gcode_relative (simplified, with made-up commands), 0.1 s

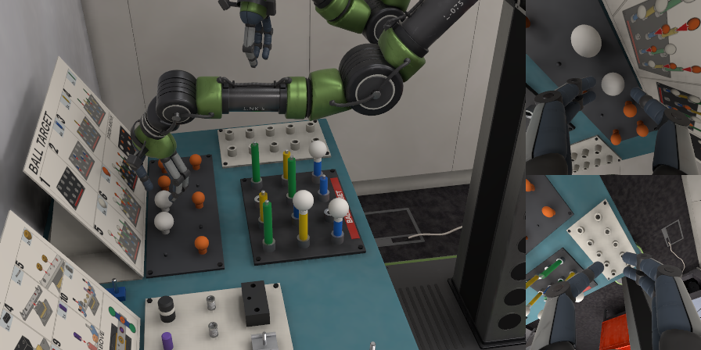R 498 -113 206, 0 0 -100, -45 -89 0, 26, tips 0 -22 146, 12 21 147, -12 21 147. L 727 144 57, -1 0 -100, 83 -56 -1, 48, tips 0 33 146, 12 -32 147, -12 -32 147. Base. Camera 616 1215 843, -7 -81 -59, -99 12 -4

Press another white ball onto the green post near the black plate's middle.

T2 G91 G1 X0.9 Y0.1 Z-1.5 A0.0 B0.0 C0.0 S48.3
